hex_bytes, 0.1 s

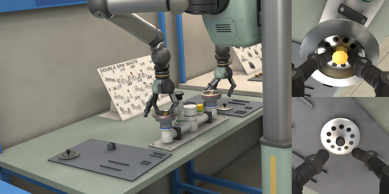R 354 553 2053, 0 100 0, -100 0 -7, 32, tips 0 -26 145, 23 102 129, 0 24 147, -23 103 129. L 36 496 1631, 0 100 0, 95 0 -31, 19, tips 0 19 144, 23 -84 143, 0 -18 146, -23 -77 145. Base. Camera 641, -2 25 97, 100 9 0

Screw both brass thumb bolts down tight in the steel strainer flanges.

800800800800800800BEE800800800800800800800800800800800800800800800800800800F74800800800800826816800800800800800800800800800
